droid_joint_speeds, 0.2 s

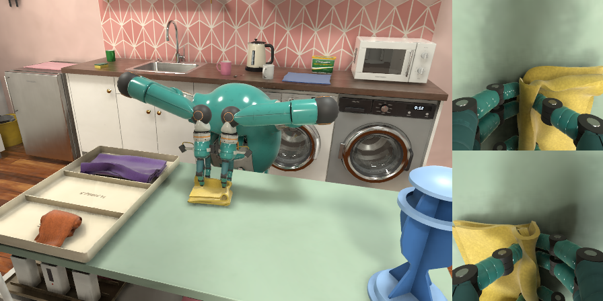R joints 148 51 -98 114 -81 68 85, 476 -2 830, 22 9 -97, -97 -12 -23, 7, tips 0 -12 143, 12 12 145, -12 13 146. L joints 140 62 -88 124 -86 79 99, 465 75 830, 24 -2 -97, 96 14 24, 8, tips 0 11 142, 12 -14 145, -12 -14 145. Torso joints 278. Base. Camera 1433 367 1408, -88 -26 -41, -29 96 1

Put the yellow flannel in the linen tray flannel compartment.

[0.07, 0.01, 0.03, -0.03, -0.01, 0.06, 0.00, 1.00, 0.000, 0.000, 0.000, 0.000, 0.000, 0.000, 0.000, 0.000, 0.000, 0.08, 0.02, 0.05, -0.05, 0.05, 0.08, -0.09, 1.00, 0.000, 0.000, 0.000, 0.000, 0.000, 0.000, 0.000, 0.000, 0.000, 0.000, 0.000, 0.000, 0.00]
